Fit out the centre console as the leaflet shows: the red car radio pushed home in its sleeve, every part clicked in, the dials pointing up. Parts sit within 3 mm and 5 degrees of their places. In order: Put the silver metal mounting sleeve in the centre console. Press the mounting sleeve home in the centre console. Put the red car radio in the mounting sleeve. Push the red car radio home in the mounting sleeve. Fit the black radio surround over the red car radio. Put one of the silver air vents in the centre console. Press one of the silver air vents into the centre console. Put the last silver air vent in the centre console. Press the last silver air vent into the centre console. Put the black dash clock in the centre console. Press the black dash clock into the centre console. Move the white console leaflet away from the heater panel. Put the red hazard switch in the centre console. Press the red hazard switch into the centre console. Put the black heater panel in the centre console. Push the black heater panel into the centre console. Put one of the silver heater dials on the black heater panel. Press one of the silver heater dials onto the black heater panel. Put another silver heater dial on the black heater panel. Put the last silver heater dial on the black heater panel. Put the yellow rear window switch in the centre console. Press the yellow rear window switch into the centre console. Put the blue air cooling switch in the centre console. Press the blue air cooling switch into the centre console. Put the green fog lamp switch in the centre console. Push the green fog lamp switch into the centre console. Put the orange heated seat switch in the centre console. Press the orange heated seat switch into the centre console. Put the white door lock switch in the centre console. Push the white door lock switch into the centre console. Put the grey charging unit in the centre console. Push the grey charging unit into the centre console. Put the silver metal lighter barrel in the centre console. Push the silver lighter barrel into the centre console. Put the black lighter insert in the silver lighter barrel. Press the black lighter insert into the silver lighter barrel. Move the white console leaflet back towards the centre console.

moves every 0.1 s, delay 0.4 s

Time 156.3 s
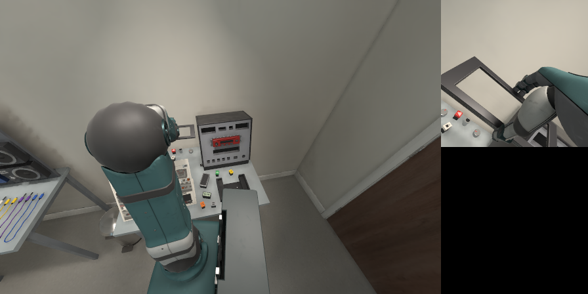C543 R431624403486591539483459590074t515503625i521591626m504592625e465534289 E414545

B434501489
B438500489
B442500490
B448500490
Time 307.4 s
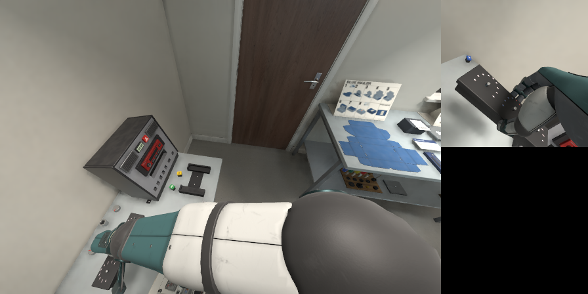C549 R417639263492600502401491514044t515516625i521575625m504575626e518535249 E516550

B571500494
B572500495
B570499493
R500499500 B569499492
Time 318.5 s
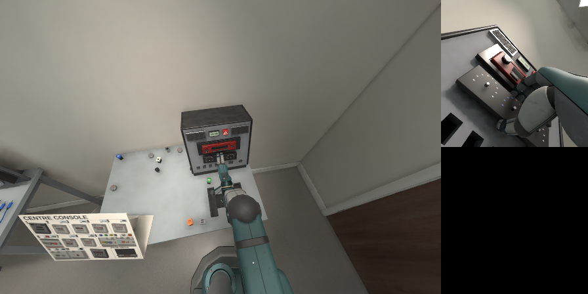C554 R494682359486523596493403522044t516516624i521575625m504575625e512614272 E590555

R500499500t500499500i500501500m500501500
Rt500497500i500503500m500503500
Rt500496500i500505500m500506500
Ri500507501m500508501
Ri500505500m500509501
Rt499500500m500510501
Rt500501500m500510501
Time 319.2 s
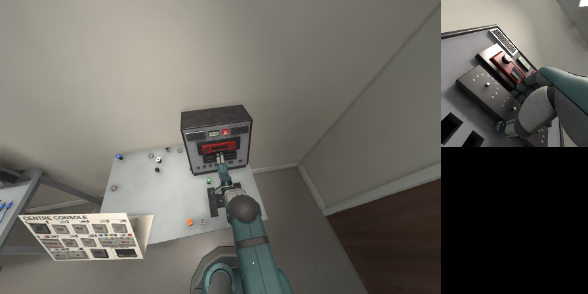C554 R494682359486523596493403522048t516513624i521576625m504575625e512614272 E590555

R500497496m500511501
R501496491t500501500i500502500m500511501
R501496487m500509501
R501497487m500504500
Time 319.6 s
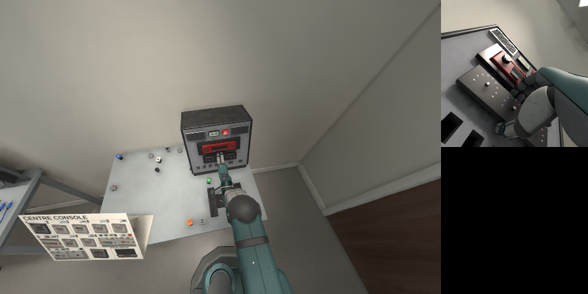C554 R494682359486523596493403522054t515510624i521581625m504578624e512614272 E590555

R501499492i500499500m500496500
Rm500494500
Rm500494500
hold
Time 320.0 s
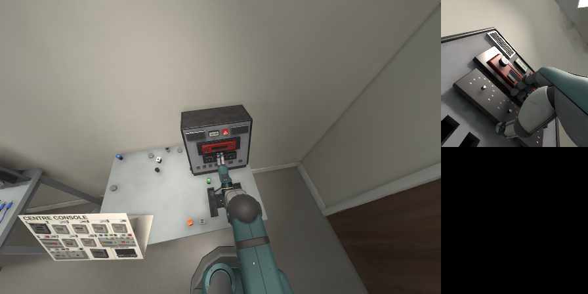C554 R495681356486523596493403522060t515511624i521583625m504588625e512612272 E590555

R499500499t500506500i500494500m500494500
R494500498500499499500t500512500i500488500m500488500
R488500497500498499500i500488500m500488500
R485500496500498499500t500510500i500489500m500488500
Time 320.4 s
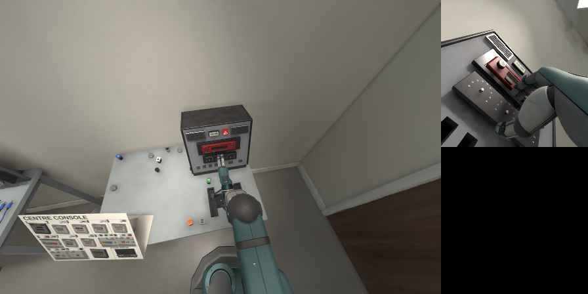C554 R495681354486523596493403522057t515511624i521582625m504584625e512611272 E590555

R486501497500498499500t500509500i500496500m500494500
R489501500t500503500i500496500m500495500
R493502504500499500500t500503500i500497500
R496502506t500502499i500498500m500498499
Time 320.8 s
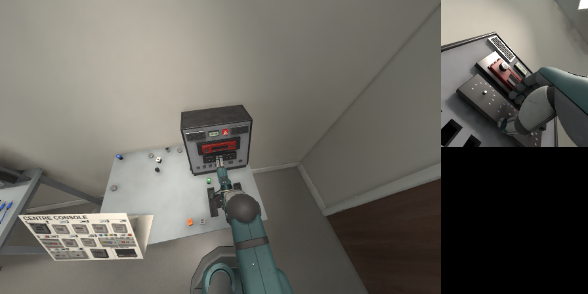C554 R492681353485523596492403522037t515520624i521572625m504573626e511611272 E590555

R498502507t501512497i499493498m500495498
R499502507t500503499i500498499m500498499
R500502506t500508498i500495499m500497499
R500501505t501511497i500493498m500496499
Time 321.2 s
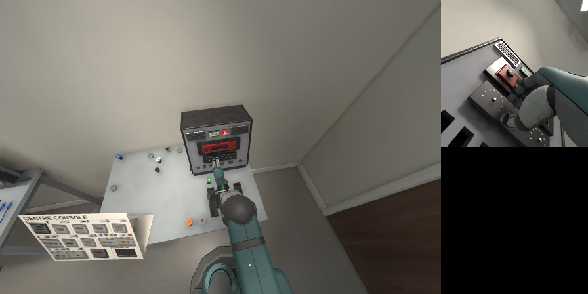C554 R488681353483523596491403522024t515527624i521566625m504565626e508612272 E590555

R499500507t501510497
R499499507t500503500i500499500m500500501
R499499508t499488504i500509503m500505502
Rt498484505i500511504m500508503
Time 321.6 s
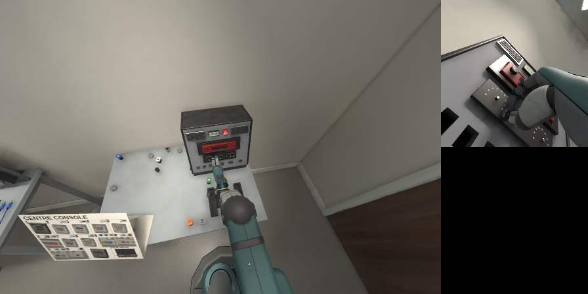C554 R487682356483523596491403522012t516535622i521561624m504562624e508614272 E590555

Rt498482505i500512504m500508503
Rt498482504i501511503m500507502
Rt498480504i501512503m500506502
R500503507t498474503i501517502m500510501
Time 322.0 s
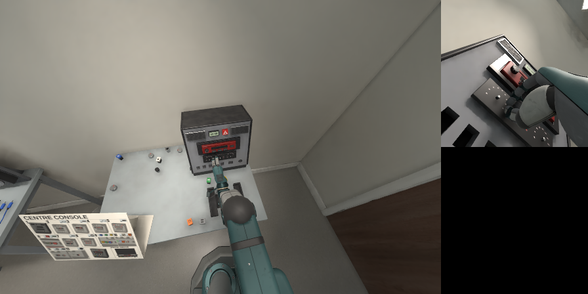C553 R487682357483523596491403522001t516541621i521556623m504559623e508614273 E590555

R501501499t499460501i500529501m500519501
R502498490498500499500t499459499i500529499m500521499
R503493481496500498500t500475498i500511499m500509500
R503488474492500496500t500505499i500495499m500499499
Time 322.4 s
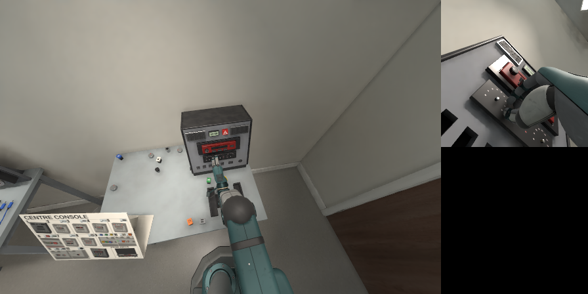C553 R487682357483523596491403522010t516537623i521561625m504565625e508614273 E590555

R501486474485500494500t502515501i500490500m500495500
R500486477479500493500t500515501m500496500
R499485479474499494500
R498484482471499495500
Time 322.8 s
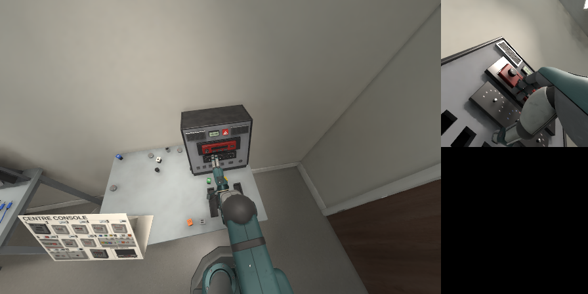C554 R488681351483526595490404525075t515497623i521590625m504585625e508609271 E590555

R497482487470499495500
R497478493471499494500
R498469497471500495500
R499459498471501496500
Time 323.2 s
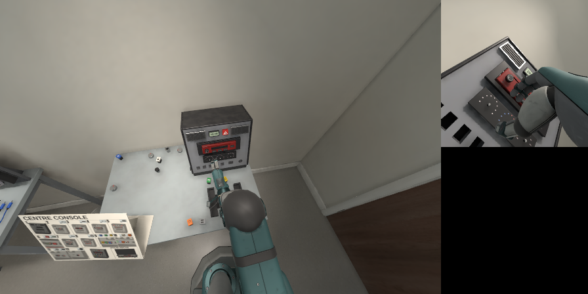C554 R488676341486553584481416550052t515513624i521580625m504580625e508585266 E590555

R502448496473502498500
R505444495476504499500
R504463496484503500500
R502486498
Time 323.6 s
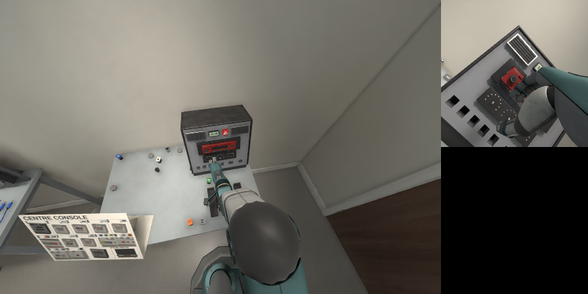C554 R487668337491583555475445580051t515514625i521580625m504579625e511559251 E590555

hold
hold
hold
hold
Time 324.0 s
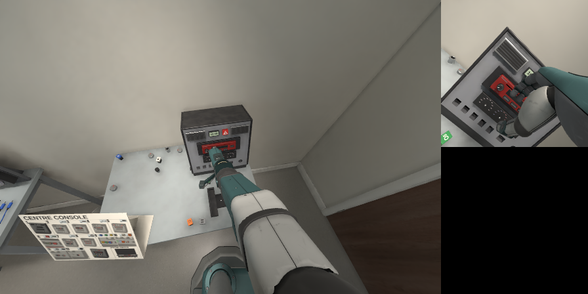C553 R488649335494596526478473594051t515514625i521580625m504579625e515543234 E590555

B498500500
B493500501
B484500502
B475500503
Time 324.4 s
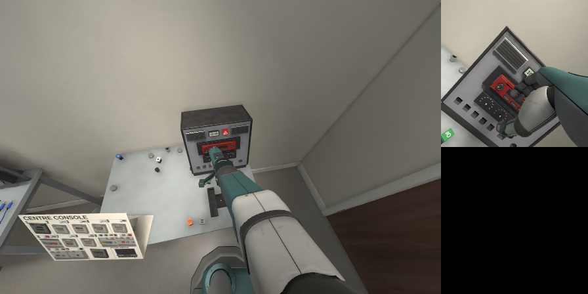C554 R489648334494597525478475594051t515514625i521580625m504579625e516543233 E590555

B467500504
B460500506
R500500500 B453500507
B447500508
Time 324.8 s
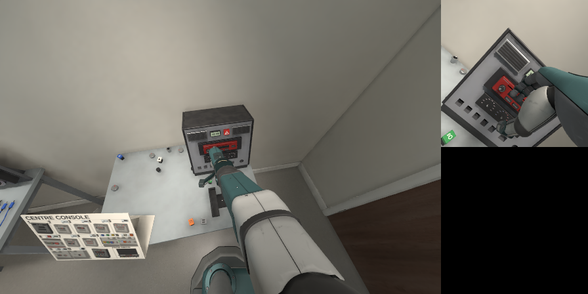C554 R488648334494597525478475594051t515514625i521580625m504579625e515543233 E590555

B440499509
B435499510
B432499509
B430499508
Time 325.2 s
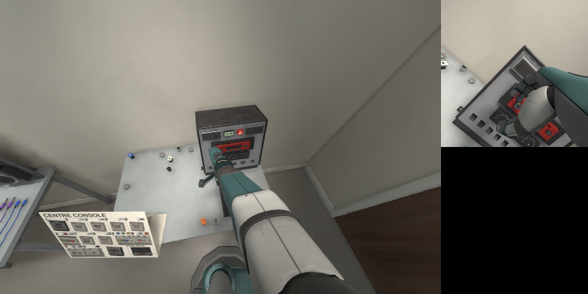C554 R488648334494597525478475594051t515514625i521580625m504579625e515543233 E590555

B428499509
B427499509
B427499509
B429500509
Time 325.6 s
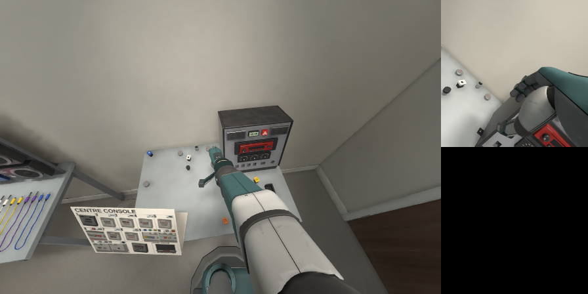C554 R489648334494597525478475594051t515514625i521580625m504579625e516543233 E590555

B432500508
B435500509
B439499510
B445499509
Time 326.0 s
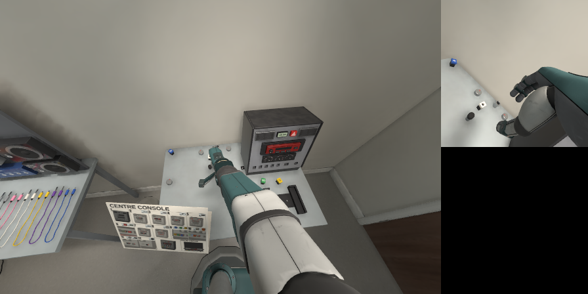C554 R489648334494597525478475594051t515514625i521580625m504579625e516543233 E590555

B451500506
B458500504
B465500505
B473500504
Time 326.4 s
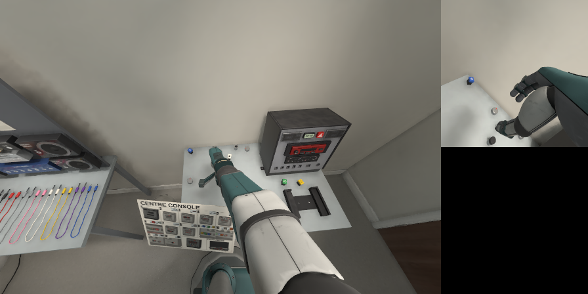C554 R489648334494597525478475594051t515514625i521580625m504579625e516543233 E590555

B481500502
B490500502
B497500506
B501500519
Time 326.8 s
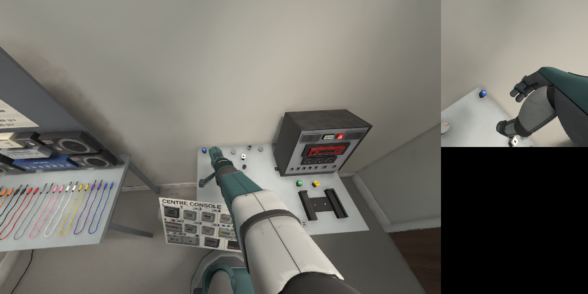C554 R489648334494597525478475594051t515514625i521580625m504579625e516543233 E590555

B501500536
R498500499 B500500547
B500500545
B500500531
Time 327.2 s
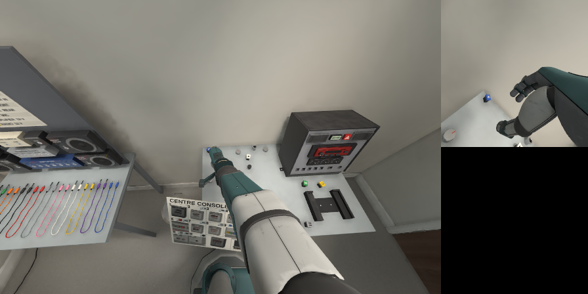C554 R489648334494597525478475594051t515514625i521580625m504579625e516543233 E590555

hold
R502500500
hold
R500500500
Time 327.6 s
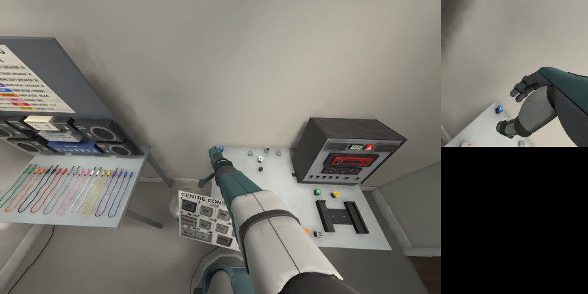C554 R488648334494597525478475594051t515514625i521580625m504579625e516543233 E590555

hold
hold
E495500
E474499
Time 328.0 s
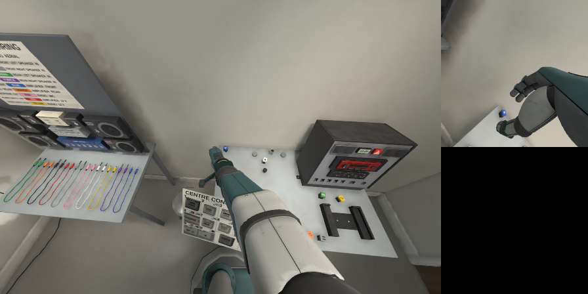C554 R489648334494597525478475594051t515514625i521580625m504579625e516543233 E590555

E442499
E413498
E399498
E407497
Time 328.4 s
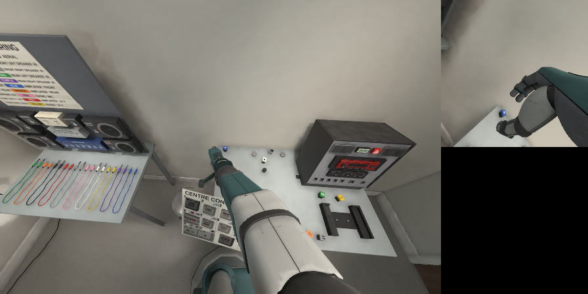C554 R487648334494597525477475594051t515514625i521580625m504579625e516543234 E589555

E435498
hold
hold
hold
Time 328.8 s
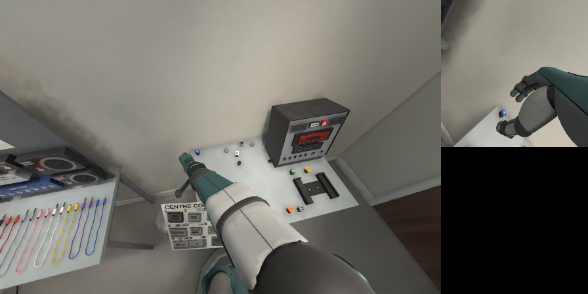C553 R453649325486597521447475581051t515514625i521580625m504579625e514543240 E570554

hold
hold
hold
R499520509497501497500
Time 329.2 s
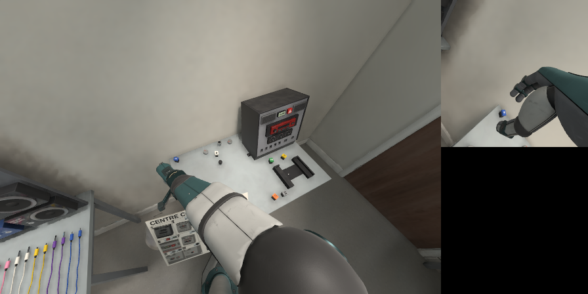C553 R438649317483597518434475571051t515514625i521580625m504579625e512543243 E560554

R498540518495502495500
R497551522494502494500
R498550519494502494500
R502549515493502494500
R504550514494502495500
